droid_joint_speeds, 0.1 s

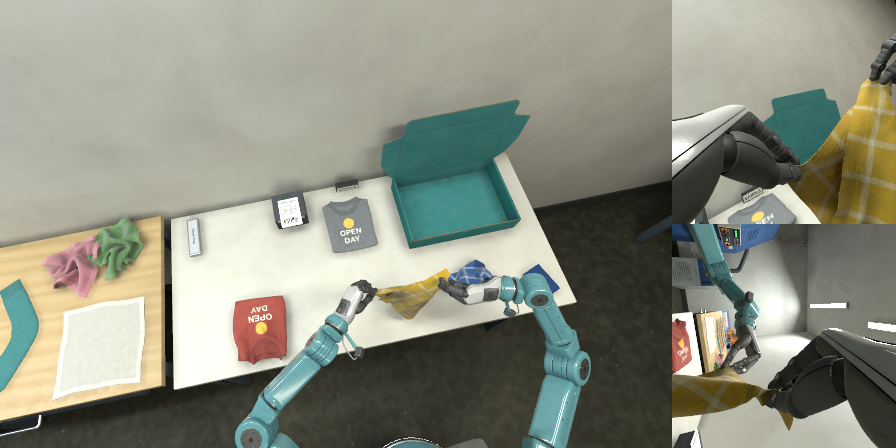R joints 110 42 -44 83 127 -56 -73, 644 -122 329, 61 65 -47, -34 74 58, 0, tips 15 36 125, 21 49 125, 5 48 126. L joints 122 45 -75 100 73 -33 54, 681 62 255, 32 -68 -66, -77 22 -60, 0, tips 16 -39 125, 21 -50 126, 3 -48 126. Torso joints 73. Base. Camera 399 162 1344, 43 -3 -90, -18 -98 -5

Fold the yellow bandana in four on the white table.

[-0.04, 0.10, -0.07, 0.20, -0.18, 0.23, 0.17, 1.00, 0.000, 0.000, 0.000, 0.000, 0.000, 0.000, 0.000, 0.000, 0.000, 0.01, 0.06, 0.06, 0.30, -0.94, -0.23, 0.53, 1.00, 0.000, 0.000, 0.000, 0.000, 0.000, 0.000, 0.000, 0.000, 0.000, 0.000, 0.000, 0.000, 0.00]
